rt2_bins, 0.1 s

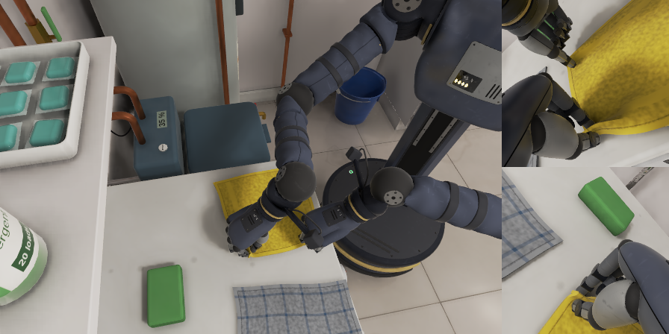R 687 -249 867, -1 1 -100, 86 -51 -1, 0, tips 14 36 125, 16 55 127, 6 44 75, -10 40 66, -22 39 59. L 576 -152 867, 5 -4 -100, -76 65 -6, 0, tips 15 -36 126, 16 -54 126, 6 -44 74, -10 -40 66, -22 -39 59. Camera 892 -103 1568, -46 -32 -83, -57 82 0

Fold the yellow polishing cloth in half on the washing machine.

0 128 128 128 128 128 128 255 128 128 128 128 128 128 128 128 128 128 128 128 128 128 128 128 128 128 128 128 128 255 130 115 120 131 141 119 128 128 127 128 128 127 128 128 127
